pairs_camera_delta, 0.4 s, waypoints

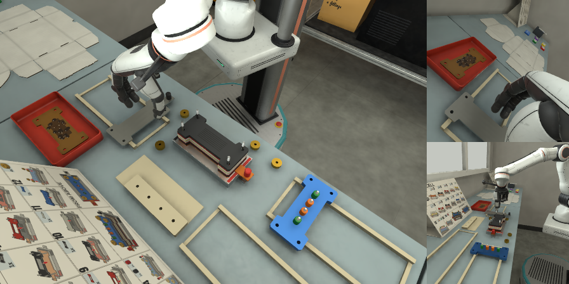R -177 -93 652, -3 57 82, -84 -46 29, 65, tips 21 23 177, 34 109 178, 9 110 178, -14 57 94, -30 56 85. Base. Camera 561, 2 -57 -82

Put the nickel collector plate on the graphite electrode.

position x=-20 y=+6 z=+28 rotation rx=+0.4 ry=+4.5 rz=+7.2 grip=+1 thumb thumb_x=+0 thumb_y=+0 thumb_z=+0 index index_x=+0 index_y=+0 index_z=+0 middle middle_x=+0 middle_y=+0 middle_z=+0 ring ring_x=+0 ring_y=+0 ring_z=+0 little little_x=+0 little_y=+0 little_z=-1 | base forward=+0 left=+0 turn_left=+0.0
